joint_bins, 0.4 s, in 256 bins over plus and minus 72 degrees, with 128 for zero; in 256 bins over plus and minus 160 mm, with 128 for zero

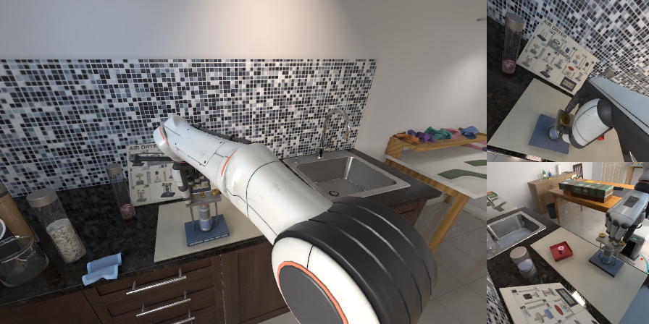R joints -23 4 92 -38 62 19, 630 191 194, -1 -1 -100, 100 -9 -1, 22, tips 21 36 176, 21 97 178, 9 62 105, -14 57 94, -31 56 85. Torso joints 430. Camera 30 136 618, 86 -20 -46, -23 -97 0

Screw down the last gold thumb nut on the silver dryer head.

141 128 128 177 119 52 40 128 128 128 128 128 128 128 128 128 128 128 128 128 128 128 128
